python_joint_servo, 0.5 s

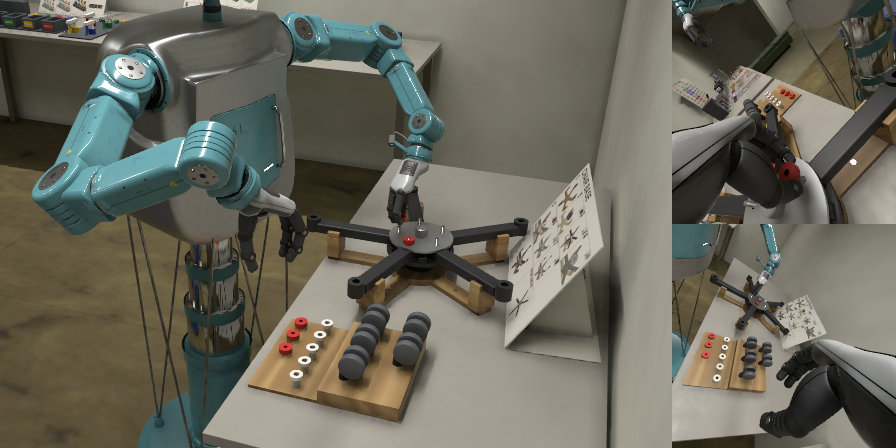R joints 61 57 -31 85 99 -96 -51, 473 -345 370, 0 0 -100, 26 97 0, 46, tips 15 16 125, 23 77 125, 6 77 126. L joints 39 79 -69 110 109 -42 -70, 321 307 134, -1 -2 -100, -19 98 -1, 20, tips 14 -27 124, 23 -62 125, 7 -63 125. Torso joints 388. Base. Camera 1126 -1109 941, -51 73 -46, 81 58 2
right.servo_j([1.067, 0.987, -0.544, 1.486, 1.736, -1.678, -0.897])
right.gripper.move(0.046)
right.move_thumb(0.015, 0.016, 0.125)
right.move_index(0.023, 0.077, 0.125)
right.move_middle(0.006, 0.077, 0.126)
left.servo_j([0.689, 1.382, -1.203, 1.926, 1.898, -0.736, -1.220])
left.gripper.move(0.020)
left.move_thumb(0.014, -0.027, 0.124)
left.move_index(0.023, -0.062, 0.125)
left.move_middle(0.007, -0.063, 0.125)
torso.move(0.388)
base.move(0.000, 0.000, 0.000)

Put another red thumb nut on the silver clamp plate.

left.servo_j([0.682, 1.371, -1.206, 1.917, 1.892, -0.729, -1.223])
left.gripper.move(0.005)
left.move_thumb(0.015, -0.034, 0.123)
left.move_index(0.023, -0.059, 0.124)
left.move_middle(0.006, -0.059, 0.123)
